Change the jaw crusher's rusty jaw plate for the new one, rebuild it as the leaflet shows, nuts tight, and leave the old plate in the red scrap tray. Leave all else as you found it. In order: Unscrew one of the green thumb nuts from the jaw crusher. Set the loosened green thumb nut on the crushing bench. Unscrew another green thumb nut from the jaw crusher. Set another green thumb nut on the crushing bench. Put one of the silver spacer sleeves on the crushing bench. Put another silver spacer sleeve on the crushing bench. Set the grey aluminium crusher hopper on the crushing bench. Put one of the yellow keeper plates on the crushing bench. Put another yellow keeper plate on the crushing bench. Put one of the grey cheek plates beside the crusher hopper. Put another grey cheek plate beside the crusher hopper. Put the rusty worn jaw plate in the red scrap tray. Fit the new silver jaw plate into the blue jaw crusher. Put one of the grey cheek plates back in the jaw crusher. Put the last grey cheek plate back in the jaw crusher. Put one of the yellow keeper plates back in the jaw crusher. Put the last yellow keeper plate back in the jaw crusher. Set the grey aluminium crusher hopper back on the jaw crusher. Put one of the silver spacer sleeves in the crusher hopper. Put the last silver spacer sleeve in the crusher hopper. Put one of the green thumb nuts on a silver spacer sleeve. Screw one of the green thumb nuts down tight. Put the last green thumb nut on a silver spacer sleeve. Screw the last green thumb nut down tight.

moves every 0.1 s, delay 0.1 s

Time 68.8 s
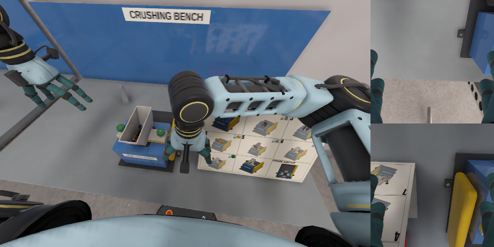C552 R502588291500600500400500510112t519434631i519566631m481566631r481434631e577544298 L405566326500600500600500490112t519566631i519434631m481434631r481566631e389506251

R501500499 L501499499
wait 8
R502499499 Lt500499500i500501500m500501500r500499500
R507498498 L503500498500497500500t500488500i500512500m500512500r500488500
R514496497 L506500497500494500500
R524494495 L510501496500489500500t500489500i500511500m500511500r500489500
R533492494 L514502495500485500500t500489500i500511500m500511500r500489500
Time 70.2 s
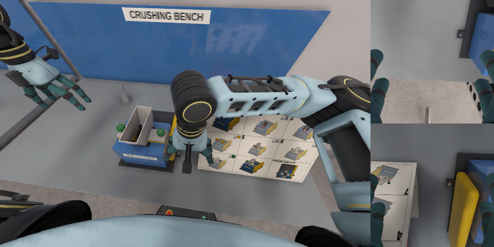C552 R505587291500600500400500510112t519434631i519566631m481566631r481434631e581544297 L406567326501600500600499494096t519555631i519444631m481444631r481556631e390505251

R541490495 L517503495500482500500t500489500i500511500m500511500r500489500
R546489497 L519504495500480500500t500489500i500511500m500511500r500489500
R548489497 L520503495500479500500t500490500i500511500m500511500r500489500e506494502
R548489496 L519503496500479500500t500497500i500505500m500505500r500495500e502498503
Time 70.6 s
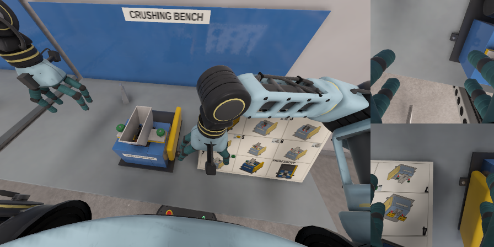C552 R518584289499600500400499510112t519434631i519566631m481566631r481434631e595544290 L411568325500600500599500515071t519543631i519456631m481456631r481544631e392503251

R548489495 L518503495500479500500t500484498i500524497m500524497r500476497
R548489495 L518503495500479500500t500496499i500506499m500506499r500494499e500500503
R548489496 L518504495500479500500t500482496i500526494m500526494r500474494e499501503
R548489496 L518504495500479500500t500506501i500493501m500493501r500507501
